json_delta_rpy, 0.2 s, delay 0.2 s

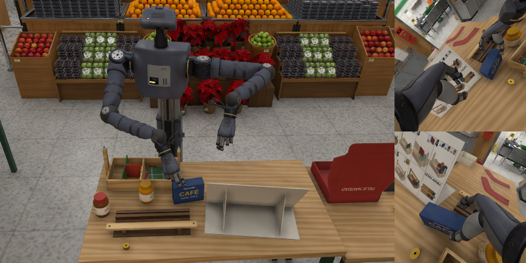R 554 192 141, -13 31 -94, 93 37 0, 76, tips 15 1 125, 23 92 126, 6 92 126, -10 40 66, -21 39 59. L 441 371 274, 0 0 -100, -98 18 0, 26, tips 15 -26 125, 24 -67 126, 6 -67 126, -10 -40 66, -21 -39 60. Base. Camera 1760 414 1231, -82 -10 -56, -14 99 2

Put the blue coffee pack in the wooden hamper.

{"right": {"position": {"x": -0.9, "y": 1.4, "z": -16.5}}}
